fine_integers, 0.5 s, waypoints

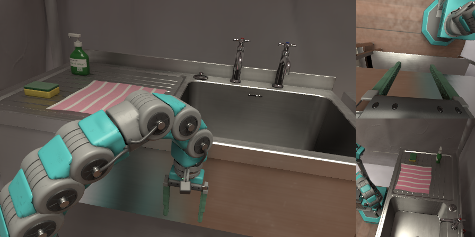R 250 -283 720, 0 0 -100, 0 100 0, 80. Camera -303 -341 1259, 89 14 -43, 19 -98 7
24991,-28286,71954,0,31413,0,8000

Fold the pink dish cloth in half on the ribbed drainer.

24991,-28286,73754,0,31413,0,8000
